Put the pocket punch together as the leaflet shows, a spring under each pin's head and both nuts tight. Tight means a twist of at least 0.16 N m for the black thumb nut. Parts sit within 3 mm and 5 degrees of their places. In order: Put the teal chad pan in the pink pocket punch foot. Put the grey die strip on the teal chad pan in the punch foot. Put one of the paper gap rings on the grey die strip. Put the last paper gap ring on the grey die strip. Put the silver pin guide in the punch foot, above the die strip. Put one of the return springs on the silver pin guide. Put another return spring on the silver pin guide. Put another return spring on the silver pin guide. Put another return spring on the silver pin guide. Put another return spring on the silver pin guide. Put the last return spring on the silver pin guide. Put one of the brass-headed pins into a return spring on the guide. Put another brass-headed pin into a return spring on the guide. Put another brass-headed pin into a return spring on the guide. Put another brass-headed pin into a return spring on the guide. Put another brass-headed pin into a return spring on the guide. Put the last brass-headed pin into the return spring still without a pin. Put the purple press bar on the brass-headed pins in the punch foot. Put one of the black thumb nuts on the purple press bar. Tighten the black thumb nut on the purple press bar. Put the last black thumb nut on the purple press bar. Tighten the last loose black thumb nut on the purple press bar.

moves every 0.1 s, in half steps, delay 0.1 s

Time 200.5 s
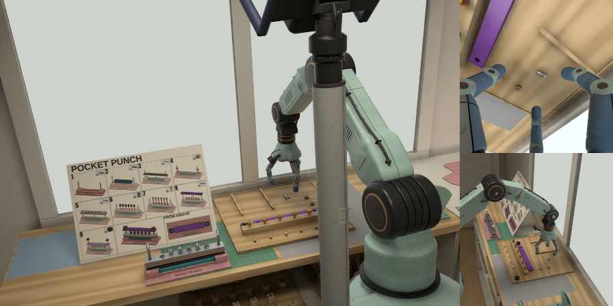C523 R538678595500600500465500594084t500444647i541524646m459524646e558569524

Rt500509500i489493488m511493488
Rt500512494i490494492m510494492
Rt500512491i491495496m510494496
Rt500512488
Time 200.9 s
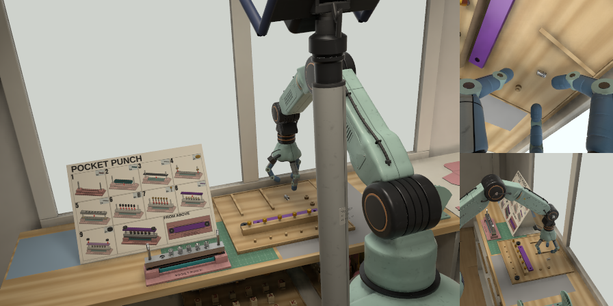C523 R538678595500600500465500594054t500456645i527515634m473515634e558569524

Rt500511492i496498500
Rt500509495
Rt500507498
Rt500505499
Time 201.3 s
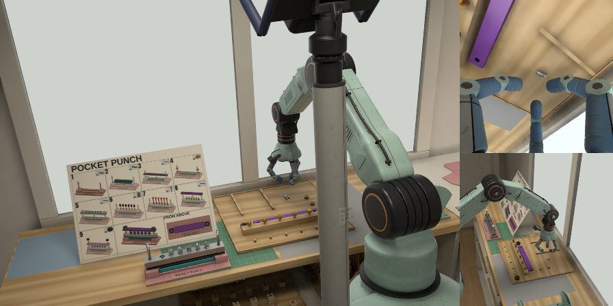C523 R538678595500600500465500594034t500472633i521512633m480511633e558569524

Rt500495502i495497498m504498498
Rt500502500i499500500m501500500
Ri501500500m499501500
Rm498501501
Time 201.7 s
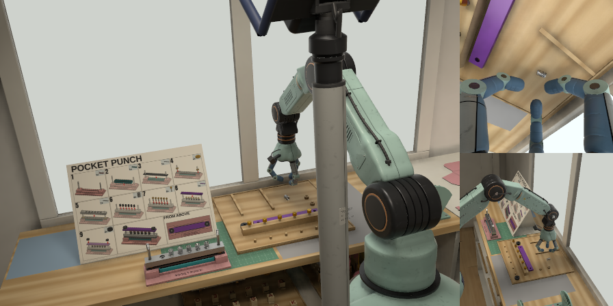C523 R538678595500600500465500594030t500473634i518510632m482510632e558569524

hold
hold
R500520500
R501540498
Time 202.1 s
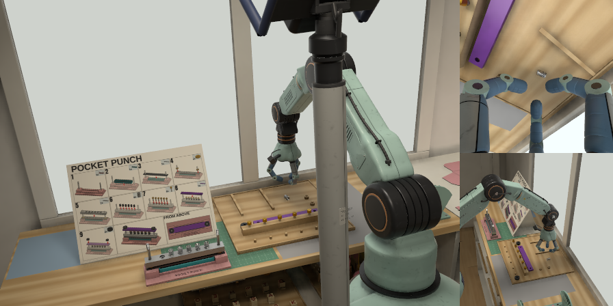C523 R538678595500600500465500594030t500477632i520511633m480511632e558569524

R501546498
R500542500
R499524502
hold
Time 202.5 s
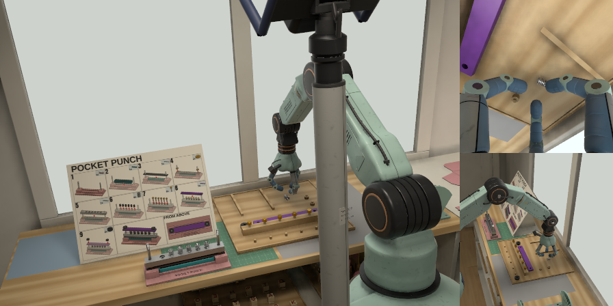C523 R538687595500600500465500594030t500477632i520511633m480511632e557574527

hold
hold
R500502500
R499514502500496500500
R500526504500492500500
